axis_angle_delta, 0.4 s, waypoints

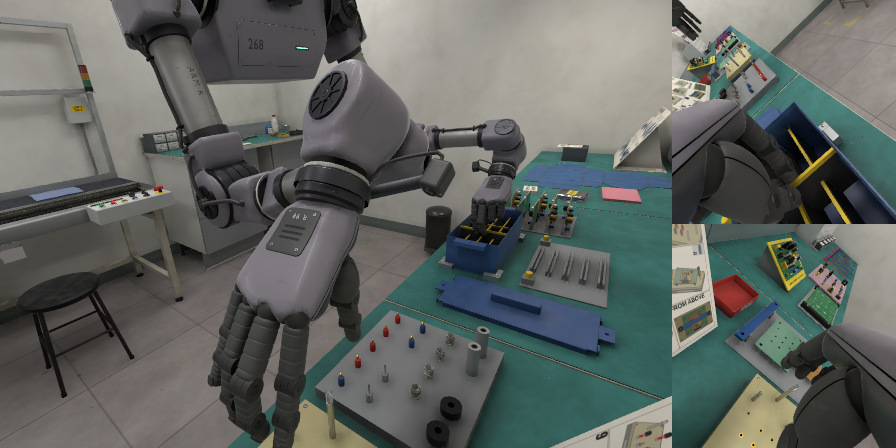R 467 -369 213, 0 0 -100, 11 -99 0, 96, tips 15 -12 123, 26 105 124, 5 106 125, -16 106 122, -40 102 103. L 408 324 82, 4 -9 -99, 10 99 -9, 0, tips 15 -41 124, 21 -53 125, 5 -52 125, -12 -43 56, -28 -41 51. Base. Camera 621 -521 427, -59 72 -36, 79 62 -6

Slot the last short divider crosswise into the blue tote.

right position: 0.0 0.0 0.0; thumb: 0.0 0.0 0.0; index: 0.0 0.0 0.0; middle: 0.0 0.0 0.0; ring: 0.0 0.0 0.0; little: 0.0 0.0 0.0
left position: -0.1 0.0 -0.5; rotation: 0.01 -1.00 0.03 0.2; gripper: 0.0; thumb: 0.5 -3.3 -1.8; index: -0.1 1.8 -0.9; middle: 0.0 1.6 -1.0; ring: 0.0 0.0 0.0; little: 0.0 0.0 0.0
base: 0.0 0.0 0.0
